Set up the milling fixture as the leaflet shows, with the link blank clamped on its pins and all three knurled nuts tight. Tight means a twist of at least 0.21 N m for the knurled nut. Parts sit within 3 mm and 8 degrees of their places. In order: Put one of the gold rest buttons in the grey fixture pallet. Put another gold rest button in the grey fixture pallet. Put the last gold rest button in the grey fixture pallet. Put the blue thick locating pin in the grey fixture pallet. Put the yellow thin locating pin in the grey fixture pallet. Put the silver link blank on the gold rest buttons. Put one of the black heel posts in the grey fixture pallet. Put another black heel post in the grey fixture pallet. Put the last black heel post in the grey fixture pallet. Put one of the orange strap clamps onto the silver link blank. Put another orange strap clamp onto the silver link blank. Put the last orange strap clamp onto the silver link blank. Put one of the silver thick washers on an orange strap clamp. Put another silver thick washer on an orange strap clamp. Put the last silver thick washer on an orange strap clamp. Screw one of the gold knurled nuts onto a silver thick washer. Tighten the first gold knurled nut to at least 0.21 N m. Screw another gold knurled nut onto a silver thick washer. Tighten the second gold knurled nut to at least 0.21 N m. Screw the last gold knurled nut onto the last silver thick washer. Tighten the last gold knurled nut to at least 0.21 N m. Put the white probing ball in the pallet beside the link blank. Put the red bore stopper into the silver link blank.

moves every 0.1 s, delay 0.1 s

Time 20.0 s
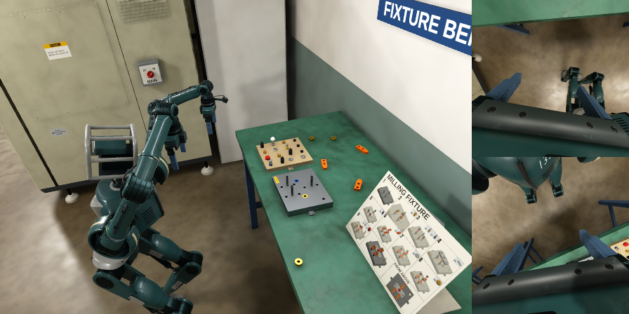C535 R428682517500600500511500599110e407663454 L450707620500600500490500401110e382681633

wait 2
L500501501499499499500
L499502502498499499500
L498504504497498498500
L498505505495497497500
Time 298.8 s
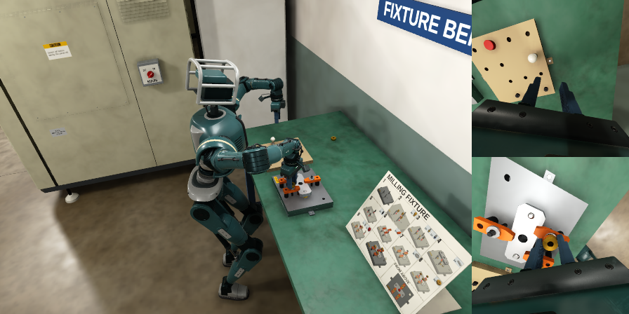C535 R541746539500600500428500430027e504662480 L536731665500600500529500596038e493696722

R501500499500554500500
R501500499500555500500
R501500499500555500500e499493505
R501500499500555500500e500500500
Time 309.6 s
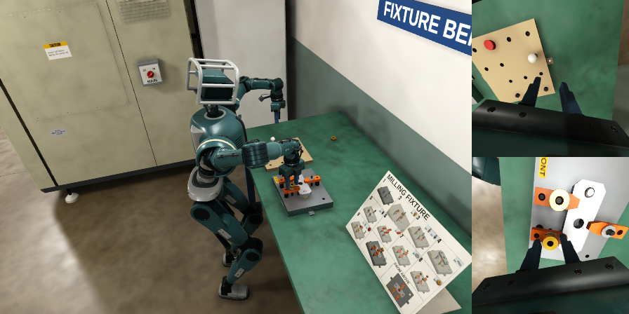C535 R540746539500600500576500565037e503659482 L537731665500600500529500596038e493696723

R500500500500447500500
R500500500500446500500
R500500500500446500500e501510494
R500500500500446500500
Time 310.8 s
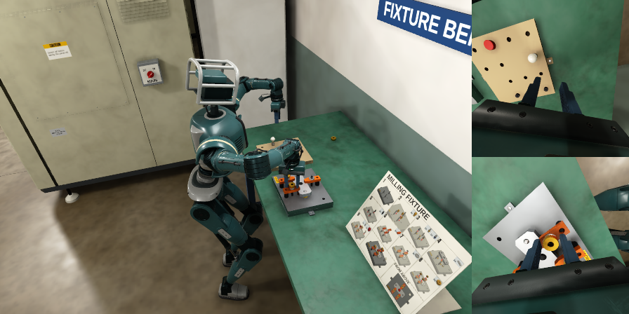C535 R541746538500600500401500512037e504668477 L537731665500600500529500596038e493696723

R499500500500446500500
R500500500500446500500
R500501500500446500500
R500501500500446500500e499497501
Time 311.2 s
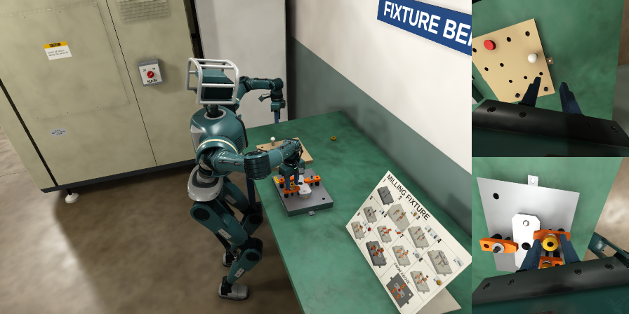C535 R541746538500600499420500439037e504668477 L536731665500600500529500596038e493696723

R500500500500457500500
R500499500500478500500
hold
hold
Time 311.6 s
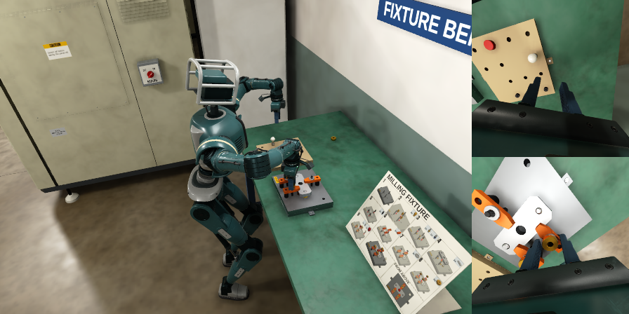C535 R541746539500600499467499406037e504667478 L536731665500600500529500596038e493696723

R500500500500501500463
hold
R500500500500500500500
hold
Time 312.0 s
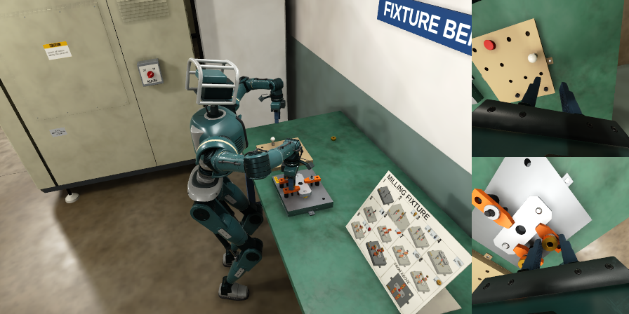C535 R541746539500600500467500406030e504667478 L537731665500600500529500596038e493696722

hold
hold
R499500499500512500500
R500500499500532500500
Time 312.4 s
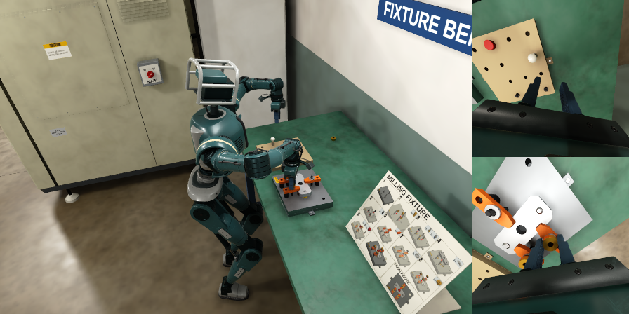C535 R541746539500600500467500406027e504667478 L537731665500600500529500596038e493696722

R500500499500548500500
R499500499500553500500
R499500500500554500500
R500500500500554500500
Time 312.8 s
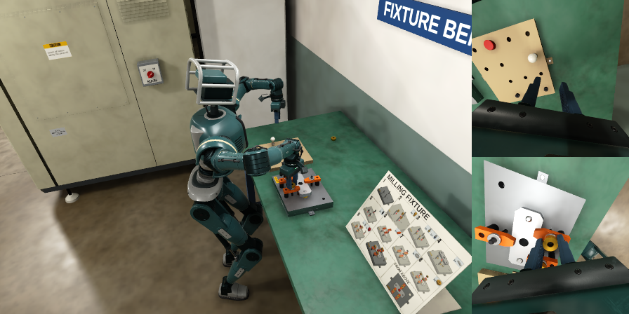C535 R541746538500600500420500440027e504664479 L537731665500600500529500596038e493696722

R500500500500555500500e500492505
R500500500500554500500
R500500500500553500500
R501500500500553500500
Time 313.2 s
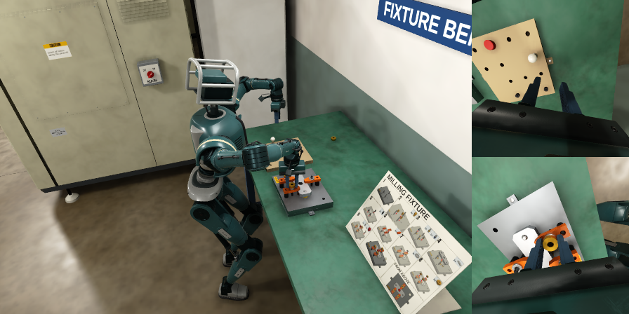C535 R541746538500600500401500513027e504660481 L537731665500600500529500596038e493696722

R501500500500553500500e500500501
R501500500500554500500
R501500500500555500500e500499502
R501500500500554500500e501502499
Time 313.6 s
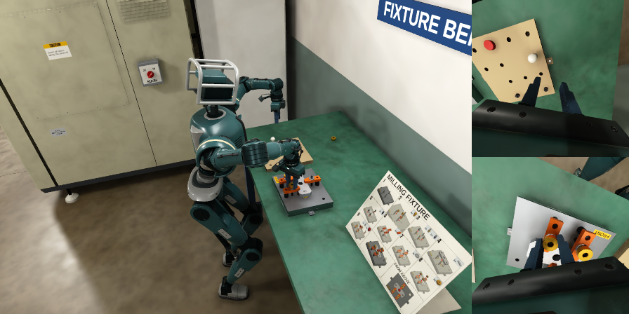C535 R540746539500600500438500578027e503658483 L536731665500600500529500596038e493696723

R501501500500554500500
R501501499500553500500e501503498
R501501499500554500500e500504497
R501501499500555500500
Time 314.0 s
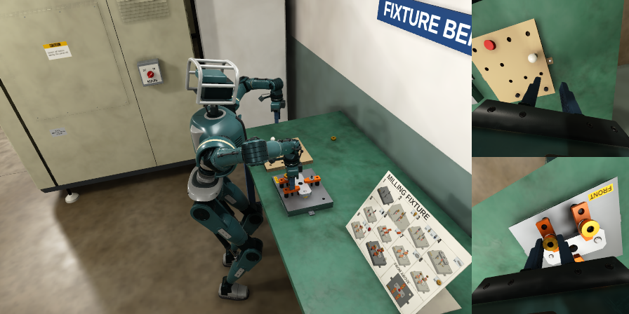C535 R540746539500600500509500600027e503658483 L536731665500600500529500596038e493696723

R501501499500555500500e501502499
R501501499500556500500
R501501499500544500500e500499501
R500500499500523500500
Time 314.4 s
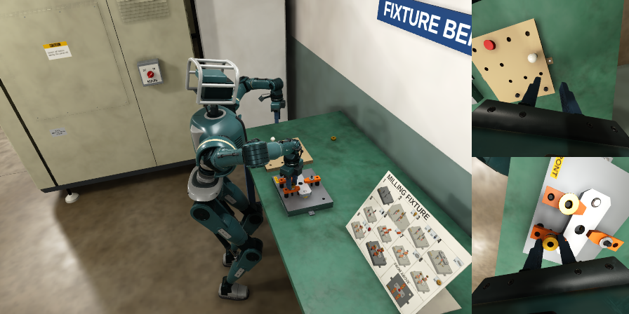C535 R540746539500600501576500565029e504659483 L537731665500600500529500596038e493696723

hold
R500500500500501500500
hold
R500500500500500500514
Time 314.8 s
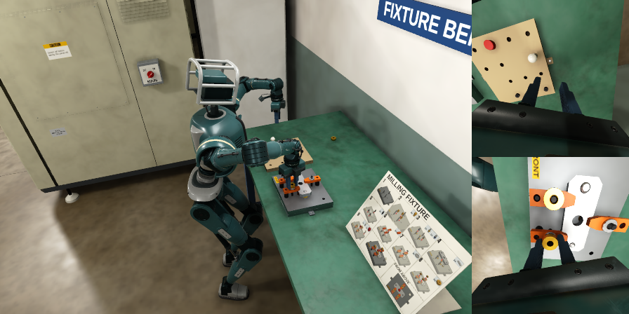C535 R541747539500600501588500548028e503658483 L537731665500600500529500596038e493696722

R500500500500500500510
hold
hold
hold
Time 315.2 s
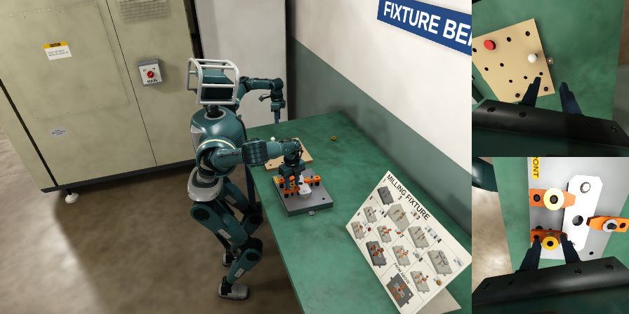C535 R541747539500600501588500548038e503658483 L537731665500600500529500596038e493696722

hold
R500500500500500500462
hold
hold
hold
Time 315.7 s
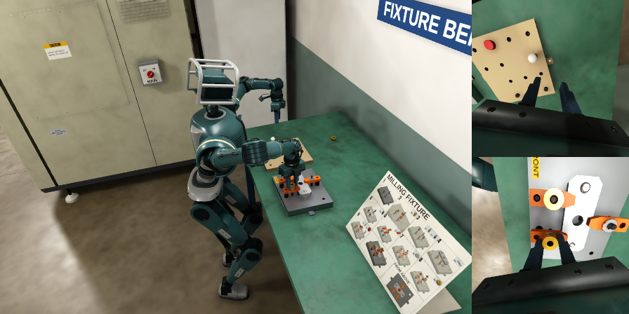C535 R541747539500600501588500548029e503658483 L537731665500600500529500596038e493696722

R500500500500508500500
R500500500500523500500e501505497
R500500500500526500500
R500500500500515500500
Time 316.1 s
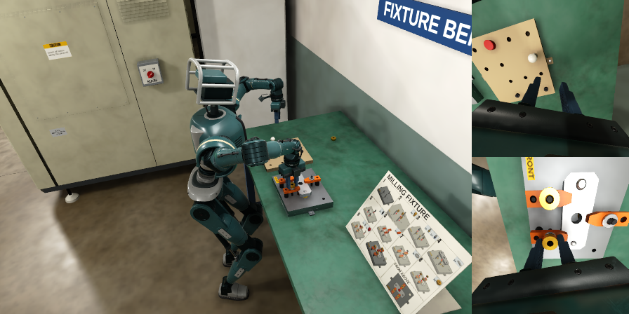C535 R541747539500600500594500534027e504658483 L537731665500600500529500596038e493696722

hold
R500500500
hold
R500500500500501500514
R500500500500501500510
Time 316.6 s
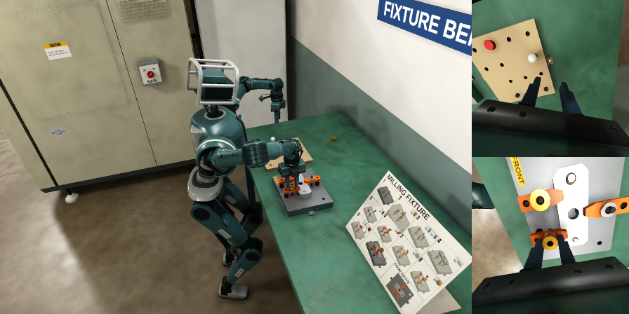C535 R541746539500600500597500522028e504659482 L537731665500600500529500596038e493696723

hold
hold
hold
hold
R499488499e494499496
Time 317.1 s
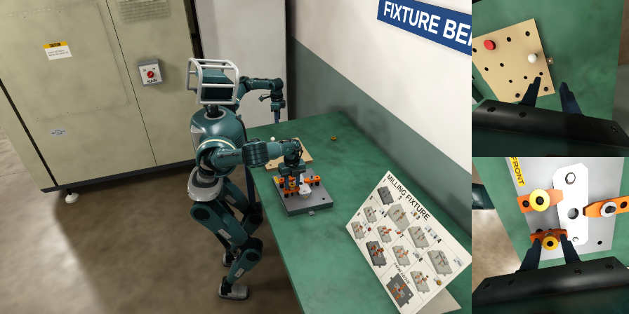C535 R541746539500600500598500522038e504659483 L537731665500600500529500596038e493696723

R498474497e487496492
R495463489e476495486
R491461478e467498479
R485471464e459510470
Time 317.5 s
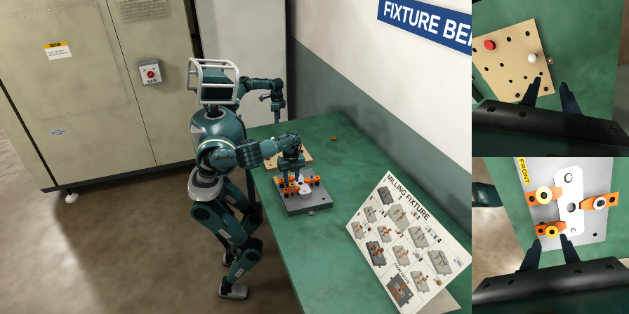C535 R539735536500600500598500522038e498657479 L537731665500600500529500596038e493696723

R482486455e456523465
R480497453500500500500
R481501457
R485505467
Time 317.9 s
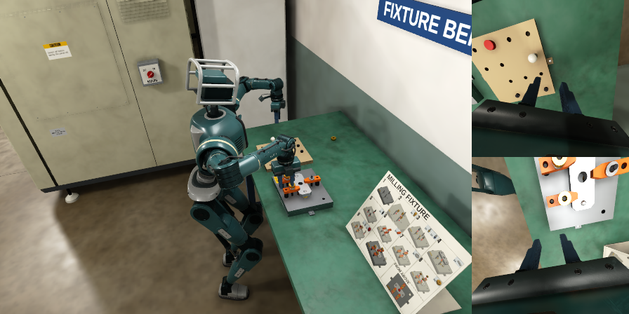C535 R531729519501600501598499522038e480666467 L537731665500600500529500596038e493696723

R491507478
R496506488
hold
hold
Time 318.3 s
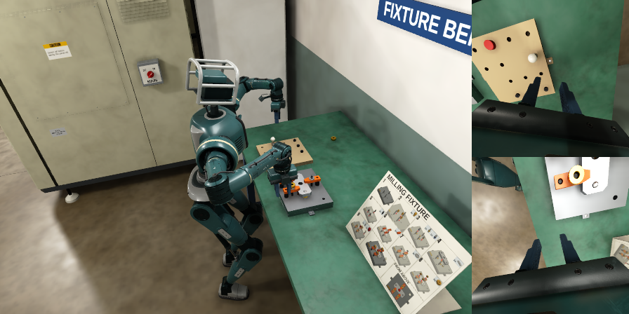C535 R528732511501600501598499522038e471676461 L537731665500600500529500596038e493696723

hold
R500500500 B500497497
B501491489
B501482479
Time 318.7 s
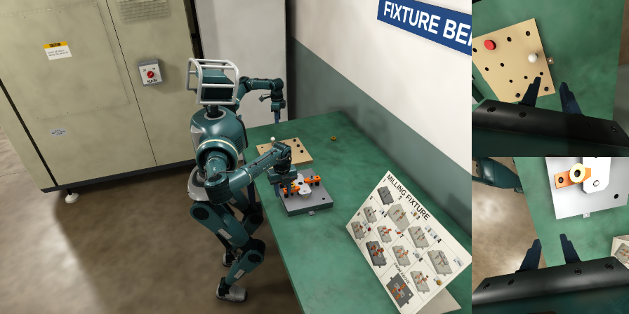C535 R527731510500600501598499521038e471676460 L537731664500600500529500596038e493696722

B501477472
B500477472
B500483479
B500492490
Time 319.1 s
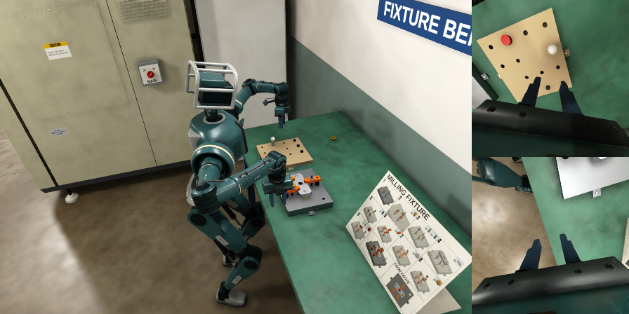C535 R521732495500600501599499514038e461676451 L542731648500600500536500593038e502696711

hold
hold
hold
hold
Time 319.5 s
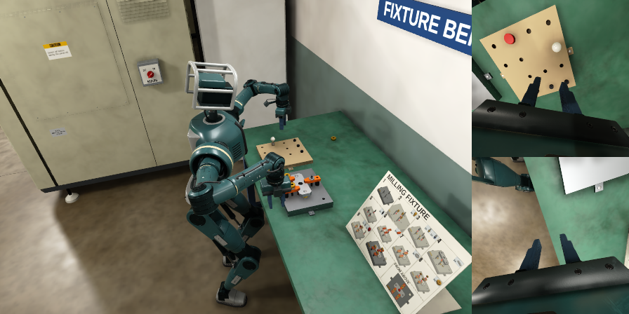C535 R520731494501600501599499513038e459676449 L542731647500600500537500593038e504696708

hold
hold
L512505503500492500508
L525510506500483500500
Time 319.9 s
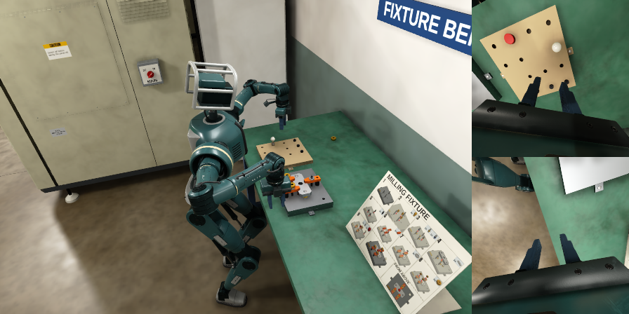C535 R520731494501600501599499513038e459676449 L542731647500600500536500593039e504696708

L538515508500473500500
L546518509500466500500
L552520510500461500500
L553521511500460499500
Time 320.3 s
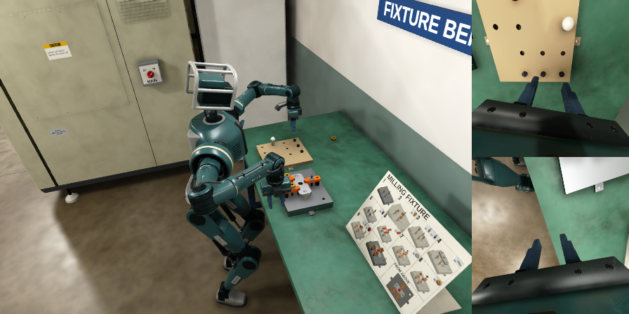C535 R520732494501600501599499513038e459676449 L559738649499600499496501600046e509698705

L554520512501459499500
L554520512501459499500e527503482
L555520511501459499500
L555519511501459499500
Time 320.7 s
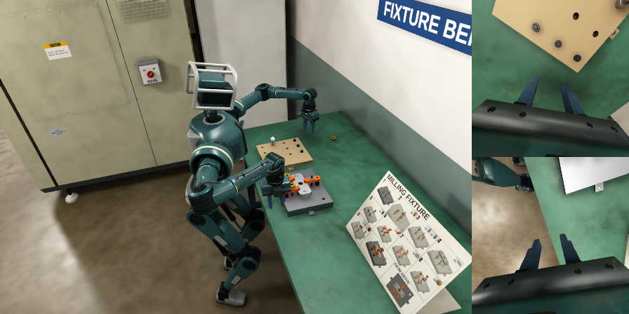C535 R520732494501600501599499513038e459676449 L581746654499600500441500581046e520701699

L554519511500460499500
L555520512500459499500
L551519512500461499500
L546518511501465499500
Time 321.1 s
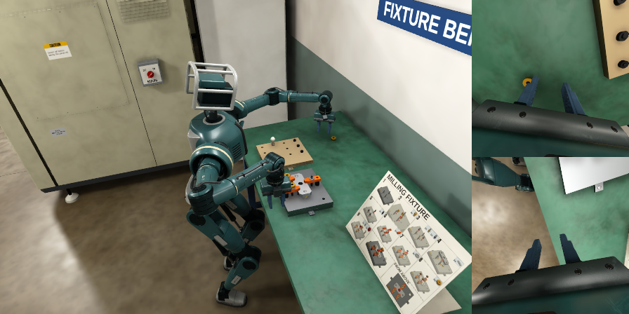C535 R520731494501600501599499513038e459676449 L604754658499600500407499536046e532703687

L534516508501476499500
L522513504501488499500
L511508502
L504502500500499499500
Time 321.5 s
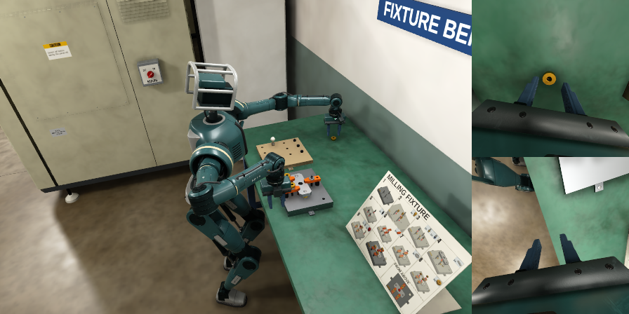C535 R520732494501600501599499513038e459676449 L616761661499600500400499507046e542705672

hold
hold
L500500500
hold
L500504500
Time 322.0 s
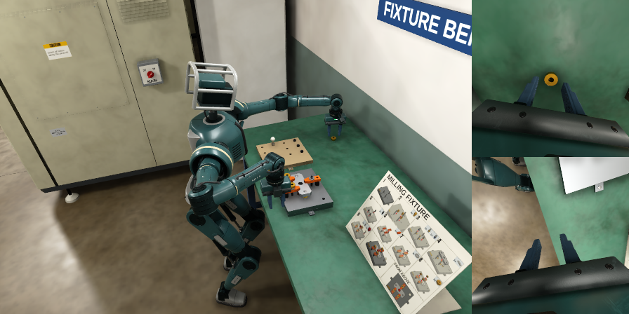C535 R520732494500600501599499513038e459676449 L616761661500600500400500507046e542706671

L499511499
L499514499
L499510500
L500506501
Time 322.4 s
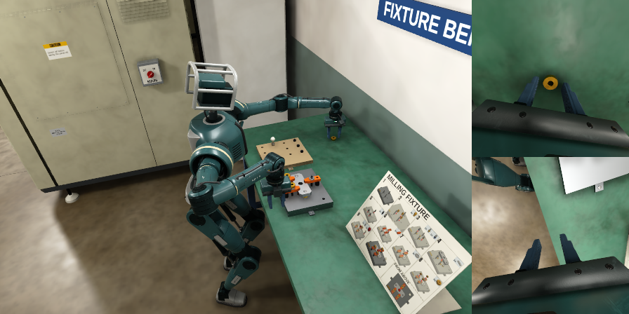C535 R520732494500600501599499513038e459676449 L616765660500600500400500507046e542707671

L500506500
L500506500
hold
L500501500
